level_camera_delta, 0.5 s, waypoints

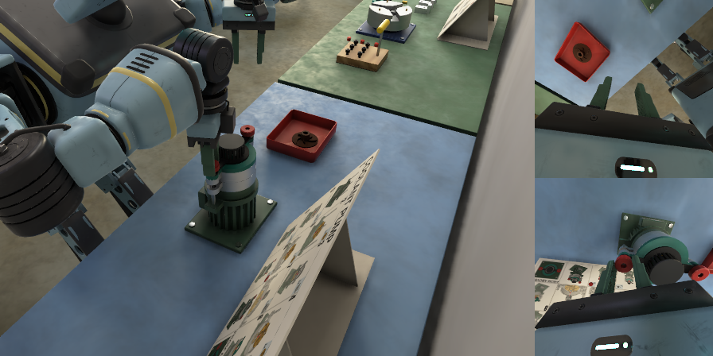R -87 507 638, 1 100 -1, 10 1 100, 28. L -31 447 954, -2 100 0, -100 -2 -8, 42. Base. Camera 707, 2 65 76, 100 -3 0

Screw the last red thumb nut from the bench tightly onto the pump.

R500500501501618499472 L500500500 B500500500
